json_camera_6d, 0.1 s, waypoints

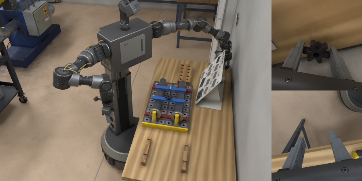R -166 175 1711, 4 77 64, 23 -63 75, 46. L 781 -202 2317, 18 85 50, 73 -45 51, 47. Base. Camera 2238, -3 -77 -64
{"right": {"position": [-0.166, 0.175, 1.711], "rotation": [-0.973, -0.119, 0.198, 0.228, -0.626, 0.746], "gripper": 0.046}, "left": {"position": [0.781, -0.202, 2.317], "rotation": [-0.660, -0.277, 0.699, 0.730, -0.455, 0.510], "gripper": 0.047}, "base": [0.000, 0.000, 0.000]}

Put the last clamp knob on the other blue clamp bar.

{"right": {"position": [-0.166, 0.175, 1.711], "rotation": [-0.975, -0.114, 0.191, 0.219, -0.628, 0.747], "gripper": 0.046}, "left": {"position": [0.779, -0.212, 2.310], "rotation": [-0.661, -0.275, 0.698, 0.730, -0.451, 0.513], "gripper": 0.037}, "base": [0.000, 0.000, -0.001]}
